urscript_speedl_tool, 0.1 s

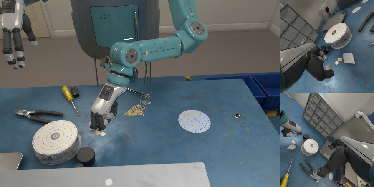R -324 289 539, 0 100 0, 3 0 -100, 96, tips 15 -12 123, 21 106 124, 4 106 125. L -117 495 450, 0 100 -1, 52 1 86, 9, tips 18 -30 106, 18 -64 108, 6 -43 74. Camera 540, -2 64 77, 100 3 0

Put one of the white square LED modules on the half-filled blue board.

speedl(in_tool([0.000, 0.000, 0.000, 0.00, 0.00, 0.00]), a=5) # right
rq_move(0) # right
set_thumb([0.000, 0.000, 0.000]) # right
set_index([0.000, 0.000, 0.000]) # right
set_middle([0.000, 0.000, 0.000]) # right
speedl(in_tool([-0.003, -0.013, 0.012, 0.01, 0.03, 0.04]), a=5) # left
rq_move(229) # left
set_thumb([0.000, 0.000, 0.000]) # left
set_index([0.000, 0.000, 0.000]) # left
set_middle([0.000, 0.000, 0.000]) # left
